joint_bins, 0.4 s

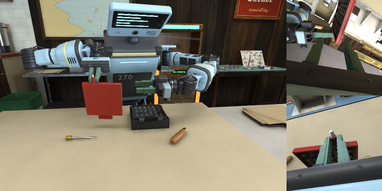R joints 126 54 -83 137 37 -93 85, 538 -222 237, 90 -10 -43, -11 -99 0, 12. L joints 119 29 -100 85 12 41 90, 548 -51 197, -11 -99 0, 96 -10 -26, 43. Torso joints 370. Base. Camera 1166 -177 373, -92 22 -32, 23 97 0

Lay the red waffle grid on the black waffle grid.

127 112 129 127 127 115 135 0 126 125 129 127 128 126 127 101 128 128 128 128
